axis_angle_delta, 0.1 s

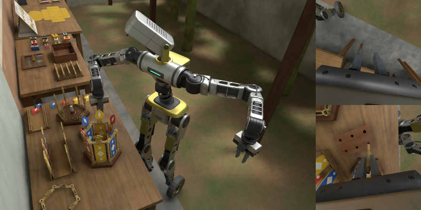R 332 -253 191, 0 0 -100, -89 45 0, 11. L 219 612 342, 0 0 -100, 26 97 0, 27. Base. Camera 1058 740 1233, -62 -46 -63, -63 77 5

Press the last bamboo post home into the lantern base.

right position: 0.1 -0.4 3.5; rotation: -0.12 0.94 -0.31 0.1; gripper: 0.0
base: 0.0 0.0 0.0
